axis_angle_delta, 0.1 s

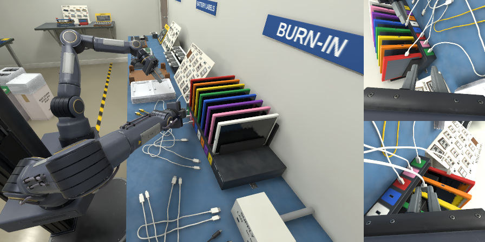R 601 39 128, 56 71 -43, 0 52 85, 11. L 536 293 187, 50 -65 -58, -36 45 -82, 26. Base. Camera 432 -585 607, 20 74 -64, 97 -24 1

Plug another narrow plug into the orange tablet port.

right position: 0.5 1.7 0.6; rotation: 1.00 -0.02 -0.06 8.5; gripper: 0.8
left position: 0.0 0.0 0.0
